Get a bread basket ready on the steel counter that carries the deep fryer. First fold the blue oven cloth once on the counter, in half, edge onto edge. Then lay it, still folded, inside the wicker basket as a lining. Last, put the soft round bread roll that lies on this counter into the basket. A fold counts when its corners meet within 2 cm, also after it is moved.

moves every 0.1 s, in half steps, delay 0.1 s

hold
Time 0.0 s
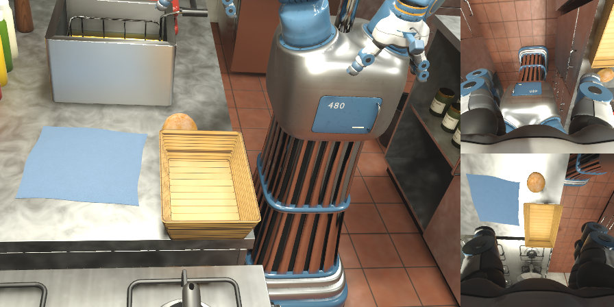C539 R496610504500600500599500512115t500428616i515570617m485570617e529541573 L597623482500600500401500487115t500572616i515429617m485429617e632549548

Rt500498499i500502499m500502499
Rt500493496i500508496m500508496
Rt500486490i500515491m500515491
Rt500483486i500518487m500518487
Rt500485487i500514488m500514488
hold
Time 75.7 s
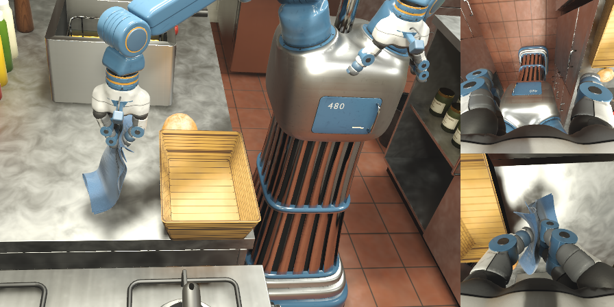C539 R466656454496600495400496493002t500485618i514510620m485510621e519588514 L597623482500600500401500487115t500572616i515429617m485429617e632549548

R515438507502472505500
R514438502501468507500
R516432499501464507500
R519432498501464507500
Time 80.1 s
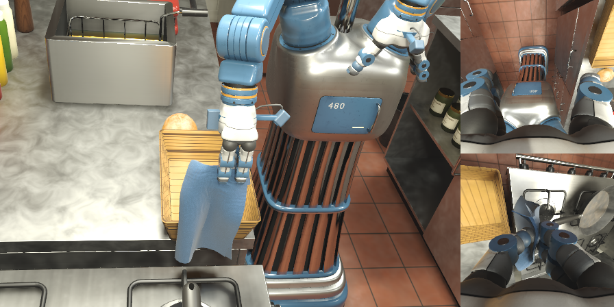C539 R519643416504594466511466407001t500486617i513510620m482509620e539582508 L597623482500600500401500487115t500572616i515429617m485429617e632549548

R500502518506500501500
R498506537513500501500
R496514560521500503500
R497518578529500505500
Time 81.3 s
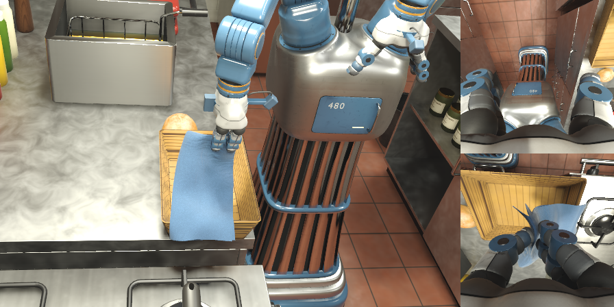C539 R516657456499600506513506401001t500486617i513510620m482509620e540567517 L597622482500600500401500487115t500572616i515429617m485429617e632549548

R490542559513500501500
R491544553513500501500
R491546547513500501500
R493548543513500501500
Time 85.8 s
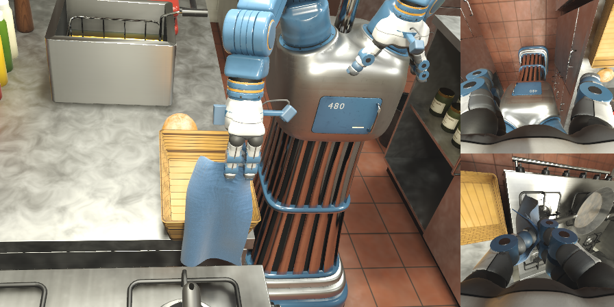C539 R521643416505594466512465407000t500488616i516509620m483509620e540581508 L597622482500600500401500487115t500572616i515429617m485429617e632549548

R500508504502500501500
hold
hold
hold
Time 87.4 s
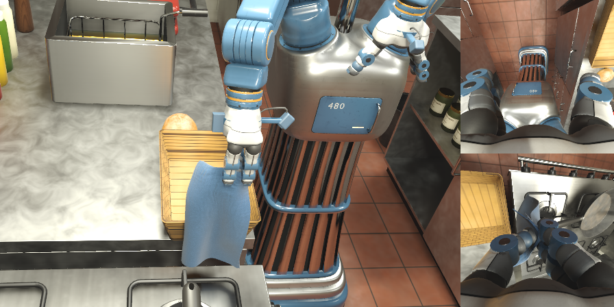C539 R521645417504594467512467406000t500488616i516509620m483509620e540581508 L597622482500600500401500487115t500572616i515429617m485429617e632549548

hold
hold
hold
hold
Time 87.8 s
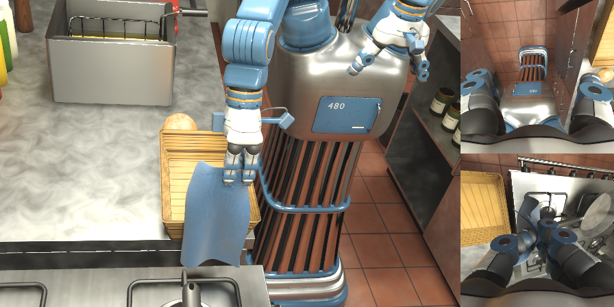C539 R521645417504594467512467406000t500488616i516509620m483509620e540581508 L597622482500600500401500487115t500572616i515429617m485429617e632549548

hold
hold
hold
hold
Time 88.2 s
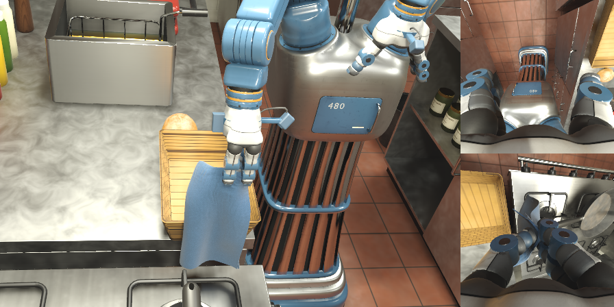C539 R521645417504594467512467406000t500488616i516509620m483509620e540581508 L597622482500600500401500487115t500572616i515429617m485429617e632549548

hold
hold
hold
R497504516506500501500
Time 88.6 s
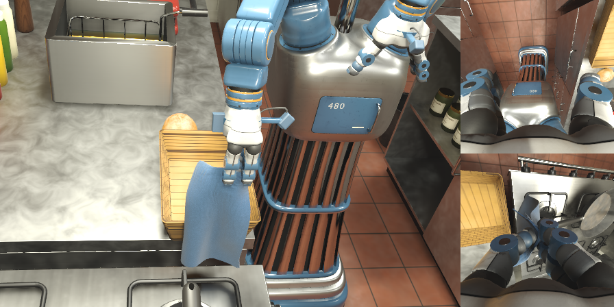C539 R521645417504594467512467406000t500488616i516509620m483509620e540581508 L597622482500600500401500487115t500572616i515429617m485429617e632549548

R495510535513500501500
R494518557521500503500
R490524573527500504500
R490526579529500505500
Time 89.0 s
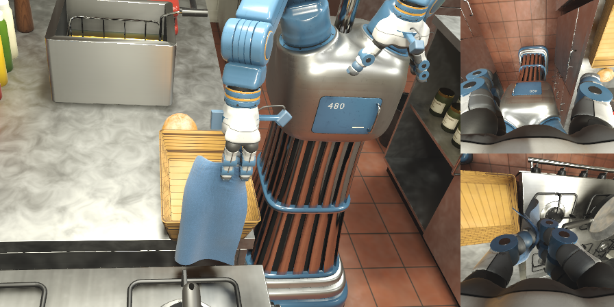C539 R520648426503598479512479403000t500488616i516508620m483509620e540577510 L597623482500600500401500487115t500572616i515429617m485429617e632549548

R490528579529500505500
R490530575525500503500
R489532570519500502500
R490532568514500502500e505478513
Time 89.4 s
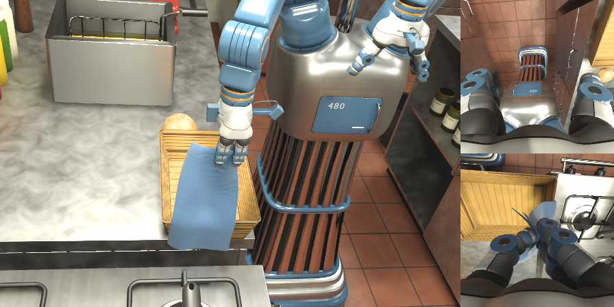C539 R518655442500600498513498401000t500488616i516508620m483509620e540573513 L597623482500600500401500487115t500572616i515429617m485429617e632549548

R490534568513500501500e506480511
R491538566513500501500
R491542562513500501500
R491544558513500501500
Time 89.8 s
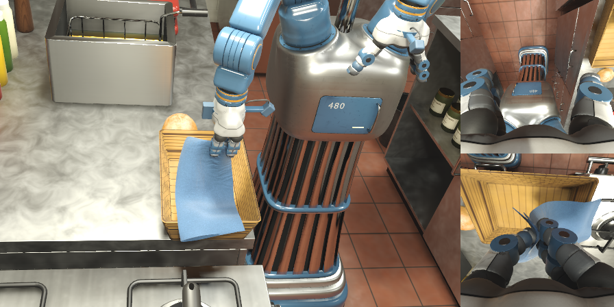C539 R516663457499600507513507401000t500488616i516508620m483509620e541570515 L597622482500600500401500487115t500572616i515429617m485429617e632549548

R491546553513500501500
R492548549513500501500
R492550545513500501500
R493552543513500501500
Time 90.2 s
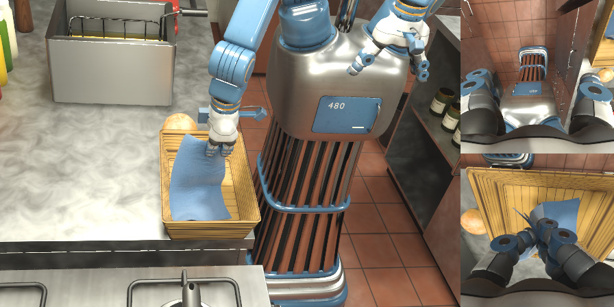C539 R514673468498599517512517402000t500488616i516508620m483509620e540572514 L597622482500600500401500487115t500572616i515429617m485429617e632549548

R492552540513500501500
R493548539511500501500
R495542535508500502500
R496540531508500502500
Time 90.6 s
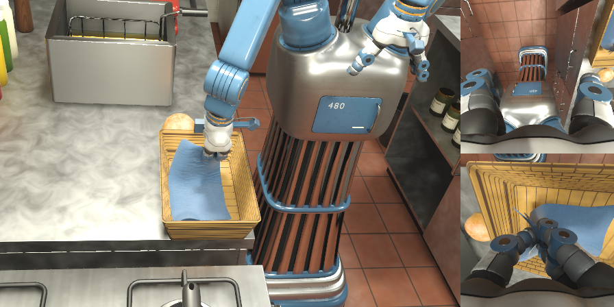C539 R512685477497597525512525404000t500488617i516508620m483508620e539577511 L597623482500600500401500487115t500572616i515429617m485429617e632549548

R495540529508500502500
R496538527508500502500
R495532524506500501500
R497520516
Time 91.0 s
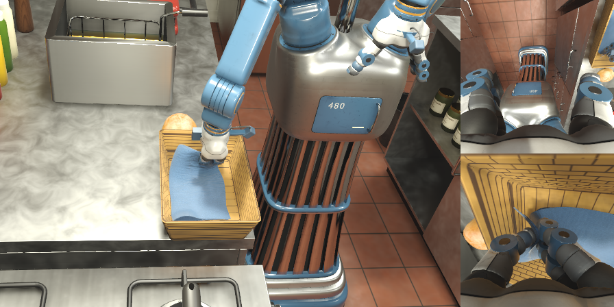C539 R511693483496595531512531406000t500488617i516508620m483508620e539582508 L597622482500600500401500487115t500572616i515429617m485429617e632549548

R497506505502500501500
R500500500
hold
hold
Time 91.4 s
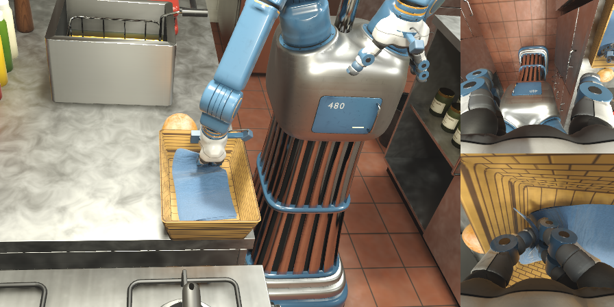C539 R511695484496595532512533406000t500488617i516508620m483508620e539583508 L597622482500600500401500487115t500572616i515429617m485429617e632549548

R500498500
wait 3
R500506504498502499500
R500512509
R499512506
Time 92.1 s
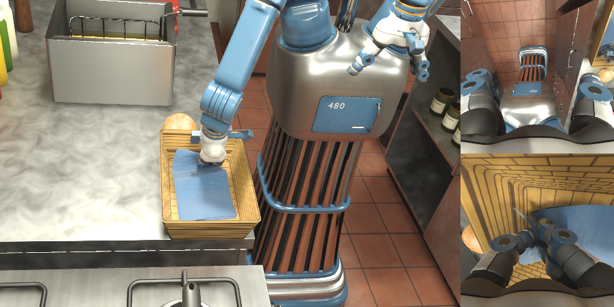C539 R511696485496595532511532406000t500488617i516508620m483508620e538583508 L597622482500600500401500487115t500572616i515429617m485429617e632549548

R501512503496500500500
R500508496492500498500
R501504489487500499500
R501502483485500500500
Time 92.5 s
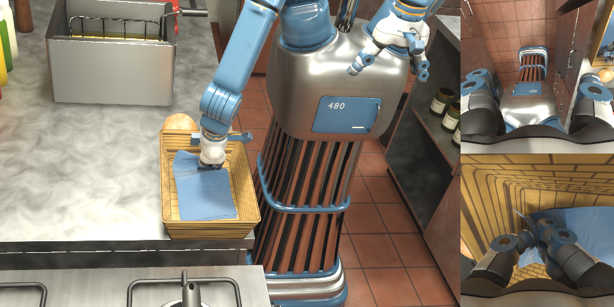C539 R511698484497596528512528405000t500488617i516508620m483508620e537583508 L597622482500600500401500487115t500572616i515429617m485429617e632549548

R503502479483500499500
R503502479484500497500
R501502483488500497500
R500504491492500498500t500508495i499495497m502494497
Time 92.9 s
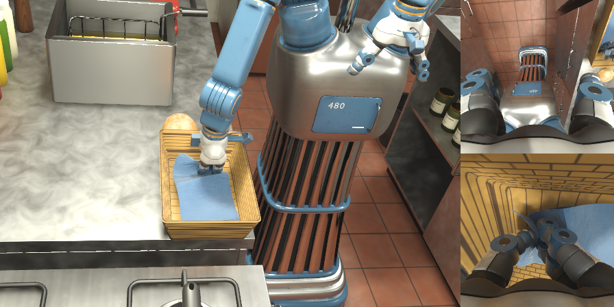C539 R512698480498599517512517402000t500488616i516508620m483508620e535581510 L597622482500600500401500487115t500572616i515429617m485429617e632549548

R500504500t500502497i499499498m502498498
R499502506t500493499i499509498m502509498
R498502508t500497500i499506499m502506499
R499502511t500492500i498511497m502510496
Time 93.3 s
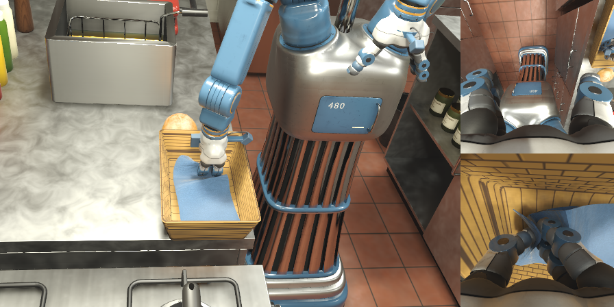C539 R512698480499599514512514402002t500486615i516511619m483510619e534580511 L597623482500600500401500487115t500572616i515429617m485429617e632549548

R499500511t500496500i499506498m502508497
R499500511t500490500i499508499m501511498
R498500510t500489500i500510500m500512500
Rt500491500i500509501m500509502
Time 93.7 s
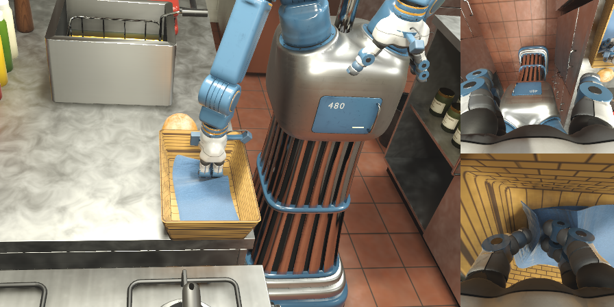C539 R511698483499599514512514402017t500479616i515518617m485519616e534580511 L597622482500600500401500487115t500572616i515429617m485429617e632549548

Rt500495500
Rm500502501
Rt500499500
hold
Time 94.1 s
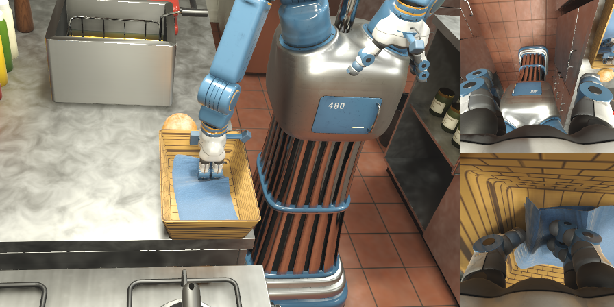C539 R511698483499599514512514402030t500473616i515525617m485526617e534580511 L597622482500600500401500487115t500572616i515429617m485429617e632549548

hold
R502500501
hold
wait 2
R499482502i500501500m500501500
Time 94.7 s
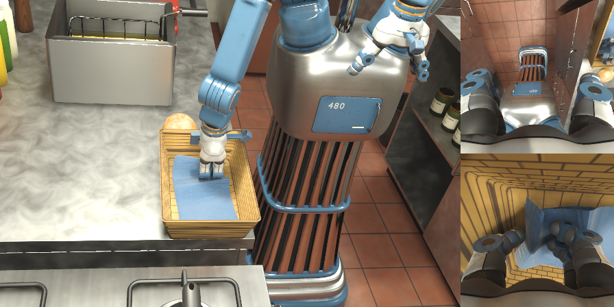C539 R511698483499599514512514402031t500472616i515526617m485526617e534580511 L597622482500600500401500487115t500572616i515429617m485429617e632549548

R498462504
R500448504497500501500
R500442504496500500500t500497500i500503500m500503500
R499424497492500498500t500492500i500508500m500508500
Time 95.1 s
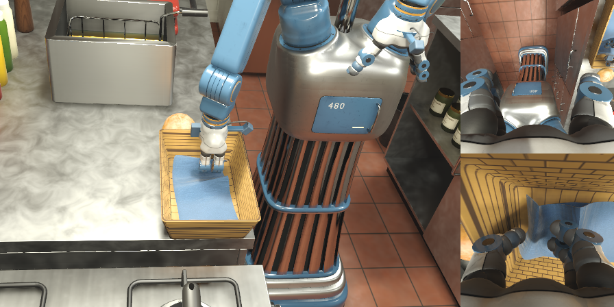C539 R511690483498599513512513402032t500472616i515527617m485527617e535571516 L597622482500600500401500487115t500572616i515429617m485429617e632549548

R501410494488500497500t500497500i500503500m500503500
R503420495487500499500t500493500i500507500m500507500
R501442498491500500500t500490500i500510500m500510500
R501470498
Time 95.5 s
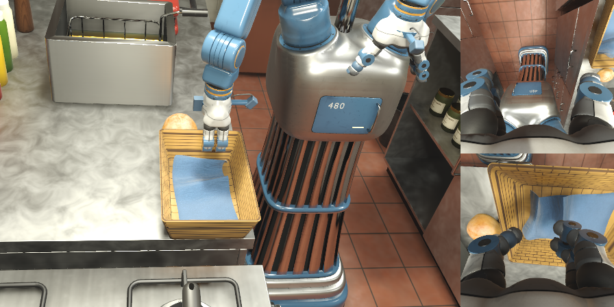C539 R512673482499600504512504401043t500466616i515532617m485532617e535560527 L597622482500600500401500487115t500572616i515429617m485429617e632549548

R499490497498500499500
Rt500497500
hold
R502502501501500498500t500498500i500503500m500503500
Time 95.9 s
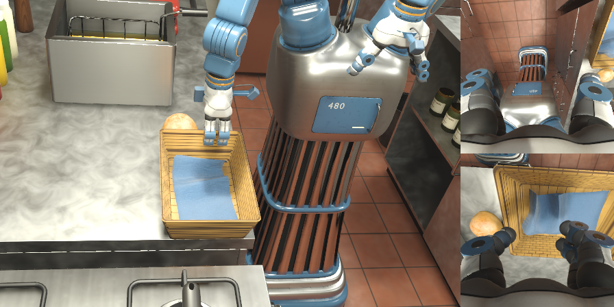C539 R511671482500600503512503401059t500458616i515540618m485540617e534559528 L597623482500600500401500487115t500572616i515429617m485429617e632549548

R504508495503500495500t500492500i500508500m500508500
R508518488504500491500t500489500i500511500m500511500
R512532479508500484500t500490500
R518544471511500476500
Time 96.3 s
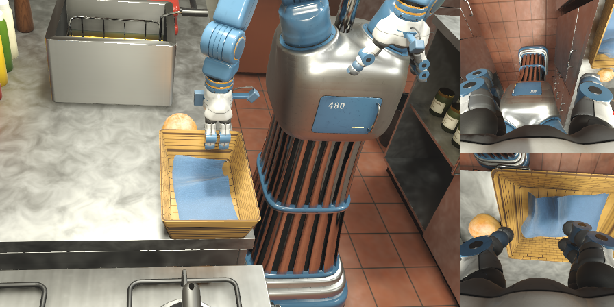C539 R513673480505600506512505401073t500451616i515547618m485547618e532564524 L597622482500600500401500487115t500572616i515429617m485429617e632549548

R521550468512498475500
R521550470511498476500
R515544478508498482500e490560464
R510536489505500489500
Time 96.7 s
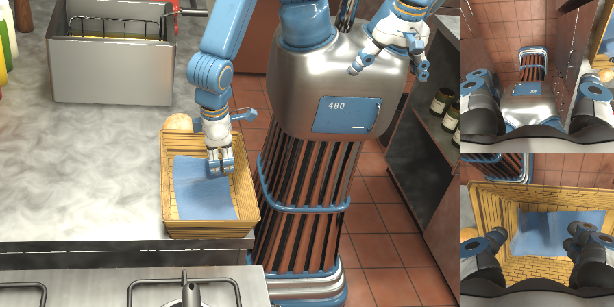C539 R517684473522596515515511402081t500447616i515551618m485551617e528578514 L597623482500600500401500487115t500572616i515429617m485429617e632549548

R504532495
R501530498499500497500
R500526500
R499522502497500501500t500499500i500501500m500501500
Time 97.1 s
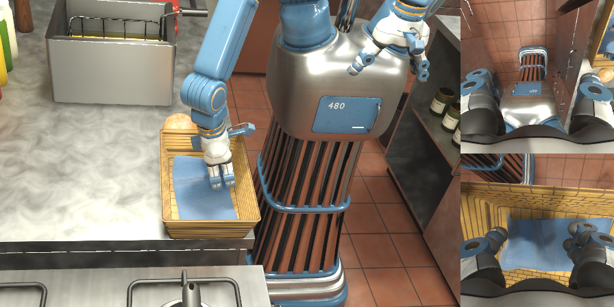C539 R518691472526595516515512402082t500447616i515551618m485551617e527584512 L597622482500600500401500487115t500572616i515429617m485429617e632549548

R499516502497502501500
R499514502498502499500t500498500i500502500m500502500
R499512502496500500500
R498512504496500500500t500498500i500503500m500503500
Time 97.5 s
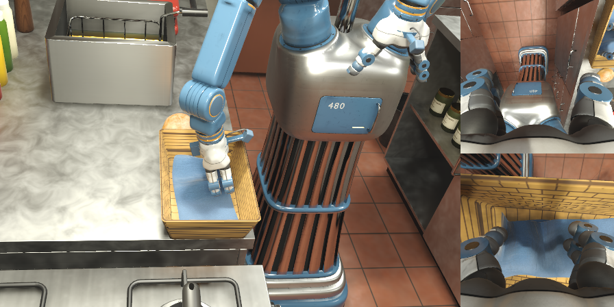C539 R518695472526595514515511402084t500446616i515552618m485552617e526586511 L597622482500600500401500487115t500572616i515429617m485429617e632549548

R498512504494502499500t500498500i500502500m500502500
R498514504492502498500t500498500i500502500m500502500
R498512504490502498500t500498500
R498510504489504499500t500497500i500502500m500502500
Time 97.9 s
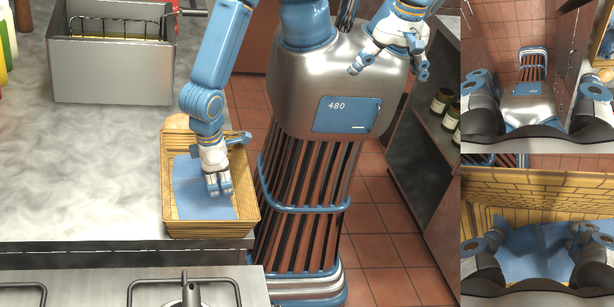C539 R517698473527596509514506401088t500444616i515554618m485554617e523586513 L597623482500600500401500487115t500572616i515429617m485429617e632549548

R498512504487506499500t500498500m499503500
R496514503486504498500t500498500i500503500m498504500
R498512499489502499500t500496500i500505500m497507500
R501508494t500498500i500503500
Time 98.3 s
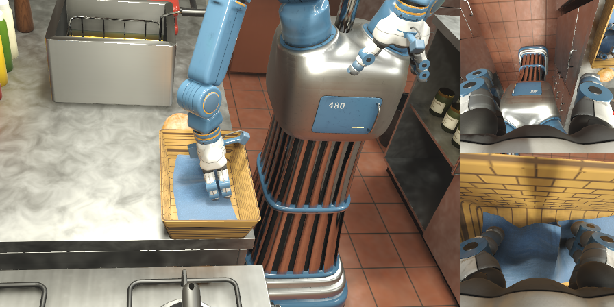C539 R517699474528596498511495401093t500441616i515556618m486556617e520584515 L597622482500600500401500487115t500572616i515429617m485429617e632549548

R502508492t500493500i500507500m498510499
R502508492t500496500i500503499m500504499
R502506492t500491500i500508500m500509499
R501506494501500498500t500495500i500503499m500504499
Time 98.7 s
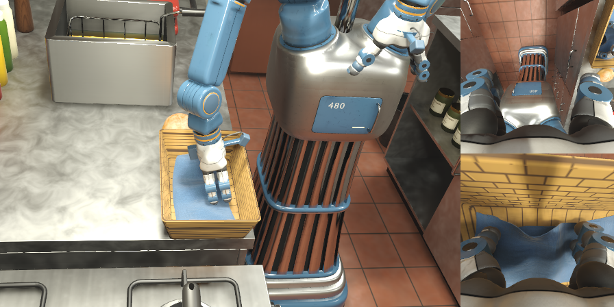C539 R517700472527596499510496401105t500435615i515562618m484564617e521585514 L597622482500600500401500487115t500572616i515429617m485429617e632549548

R501508494t500491499i500508500m500508500
R503508495t500495499i500503500m500501501
R503510495t500491496i500508498m500506498
R503510495t500492495i500506498m500506497
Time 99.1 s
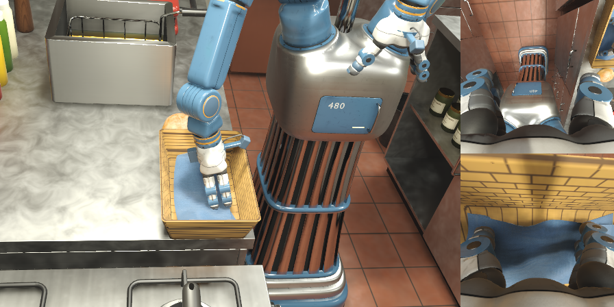C539 R517700470528596500510497401115t500426614i515569617m485570617e521587513 L597622482500600500401500487115t500572616i515429617m485429617e632549548

R502502496t500493495m500508496
R501490498i500503498m500507496
R501472498t500498498m500504498
R500454500499498502500t500502502i500495502m500495503
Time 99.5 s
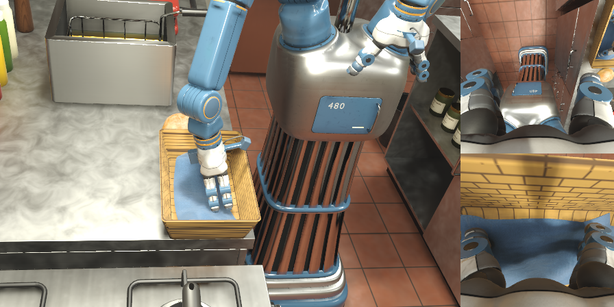C539 R518699469528596499510496401115t500419610i515574615m485577614e522585514 L597623482500600500401500487115t500572616i515429617m485429617e632549548

R497442507497494505500t500509506i500496502m500493504
R492438512498490510500t500511506m500492504
R485434517499482517500t500512505i500494501m500491502
R482430525498476523500t500504502i500492502m500492502
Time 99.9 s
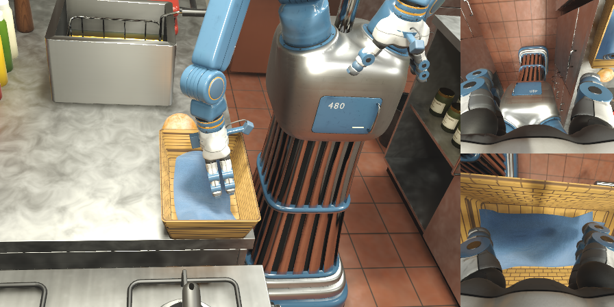C539 R516686470523597499516495401115t500427615i515570617m485571617e525573519 L597622482500600500401500487115t500572616i515429617m485429617e632549548

R481430526499474526500t500501500i500498500m500498500
R482434525499476526500t500505502i500498501m500498501
R484448519498482519500t500514504i500492502m500493502
R490466513499488513500t500502501i500499500m500499500
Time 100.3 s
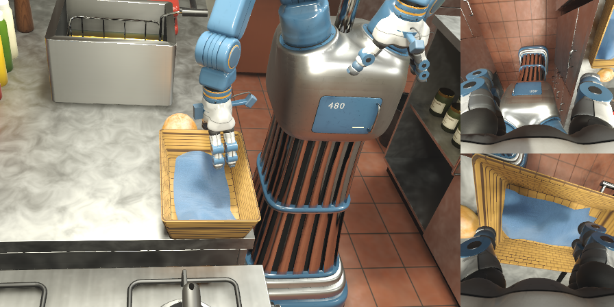C539 R513671476504600500535498406111t500432616i515566618m485566618e531561527 L597622482500600500401500487115t500572616i515429617m485429617e632549548

R495484506501492507500t500506502i500495501m500495501
Rt500495497i500504498m500503498
R500500500500500500500t500501500i500499500m500500499
Rt500505501i500496501m500496501
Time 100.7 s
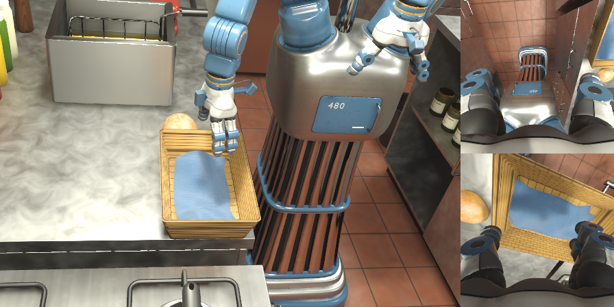C539 R512668477500600500539500408104t500436618i515563618m485563619e533559528 L597623482500600500401500487115t500572616i515429617m485429617e632549548

R500500500t500499499i500500499m500500499
R504506491500504496500t500503498i500495499m500495499
R509516480500510491500t500506498i500492499m500492499
R513528462501514489500t500508498i500491499m500491499
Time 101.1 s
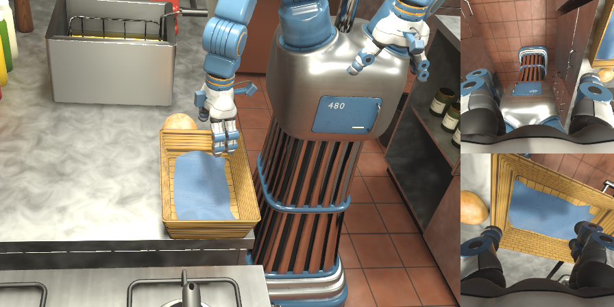C539 R512669476502600500537499407099t500438617i515559618m485560618e532562526 L597622482500600500401500487115t500572616i515429617m485429617e632549548

R517534450500518485500t500510499i500490499m500490499
R521538446500522482500t500510500i500489500m500489500
R521540446498522481500t500512500i500489500m500488500
R522540444498522481500t500503500i500498500m500498500
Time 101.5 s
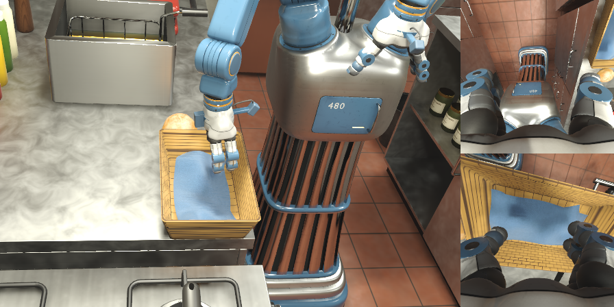C539 R516677465514599499523496403077t500449616i515548617m485549617e529573518 L597623482500600500401500487115t500572616i515429617m485429617e632549548

R521538446498522481500t500510499i500492499m500492499
R517538453499520484500t500503500i500496500m500497500
R513536462500516487500t500505500m500496500
R508538473499508493500t500513498i500489499m500489499
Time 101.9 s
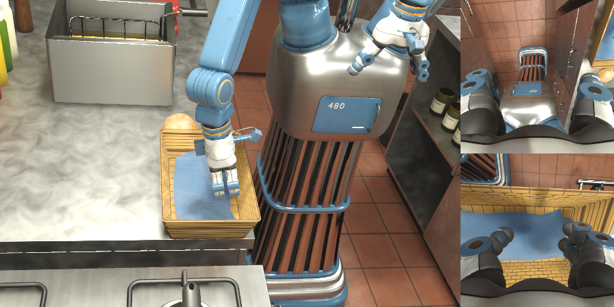C539 R520686454526596495507493400063t500457616i515542617m485542617e527585511 L597623482500600500401500487115t500572616i515429617m485429617e632549548

R506542483t500501500i500499500m500499500
R502542490498502499500i500501500
R501536494
R499530497
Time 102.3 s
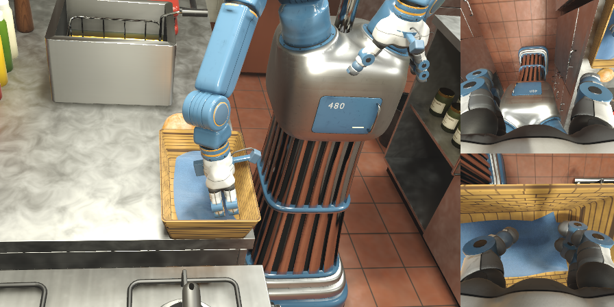C539 R521695450528596494504493400057t500460616i515539617m485539617e526593508 L597622482500600500401500487115t500572616i515429617m485429617e632549548

R501524498t500498500
R500518500
R501514503500498500500t500502500i500497500m500498500
R502512505500496500500t500504500m500497500
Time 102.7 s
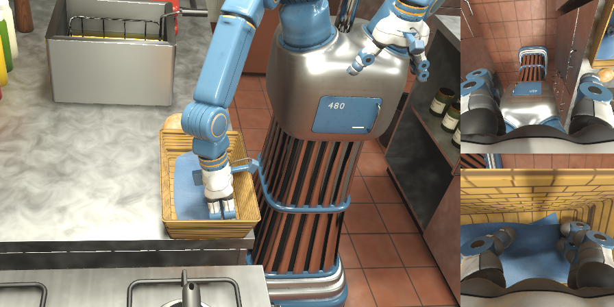C539 R521699449528596494504493400060t500458616i515541617m485541617e526596507 L597622482500600500401500487115t500572616i515429617m485429617e632549548

R501512507498494499500t500502500i500498500m500498500
R501512507496492500500
R501510507496490500500t500509499i500492499m500492499
R501510507496490500500t500516496i500486497m500486497e502498501
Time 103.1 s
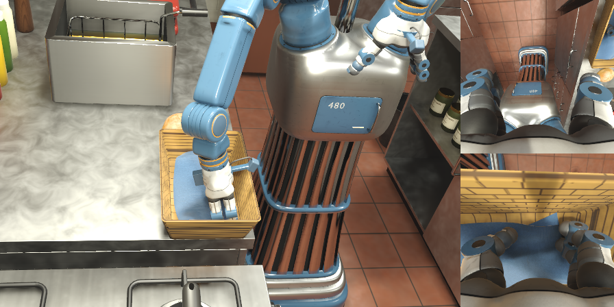C539 R522699450528596495508492401055t500462615i515539617m485539617e526596508 L597622482500600500401500487115t500572616i515429617m485429617e632549548

R500510509496490500500t500520493i500482495m500482495
R503510508496488500500t500518493i500483495m500483495
R503506508496488498500t500513495i500487496m500486496
R502502510496486498500t500509498i500490497m499489497
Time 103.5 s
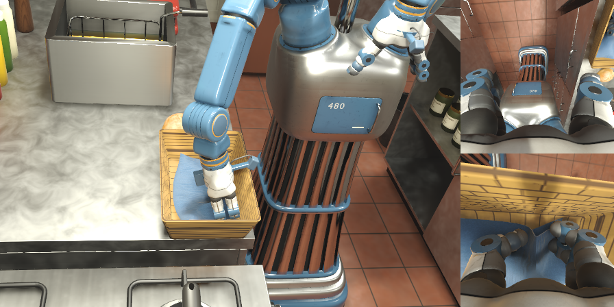C539 R522700452529596495516490402020t500480609i515522613m485523613e526595508 L597623482500600500401500487115t500572616i515429617m485429617e632549548

R502500510498486499500i500493498
R501492507t500503501i500496500m499495500
R501482503t500500502i500499501m500499501
R500468500t500495504i500504503m500504503
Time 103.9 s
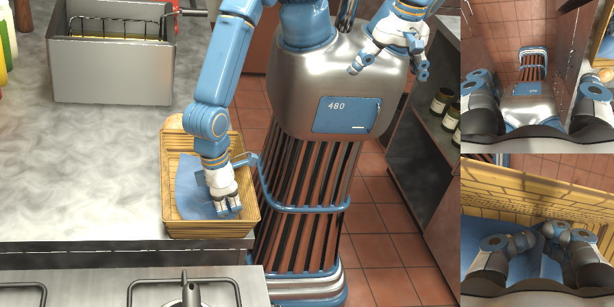C539 R522699453530595496523489403006t500487608i515515612m485515612e525594509 L597622482500600500401500487115t500572616i515429617m485429617e632549548

R499458502t500490505i500508504m500508504
R496448505498498504500t500481506i500517505m500517505
R490440511500496509500t500477505i500521504m500521504
R482434520501492516500t500476503i500521502m500521502
